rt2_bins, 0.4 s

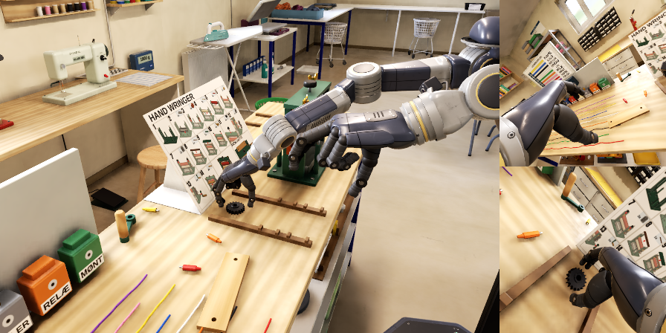R 703 21 24, -1 -1 -100, 100 2 -1, 63, tips 15 8 124, 24 86 125, 6 86 125, -10 40 66, -21 39 59. L 491 363 316, 42 0 -91, -91 0 -42, 86, tips 15 4 124, 24 -97 125, 6 -98 126, -10 -40 66, -21 -39 59. Base. Camera 524 888 600, 14 -87 -47, -99 -16 0

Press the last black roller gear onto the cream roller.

0 128 128 122 128 128 128 95 128 132 128 128 124 128 128 125 128 128 128 128 128 128 128 128 128 128 128 128 128 26 128 128 128 128 128 128 128 128 128 128 128 128 128 128 128 128 128 128
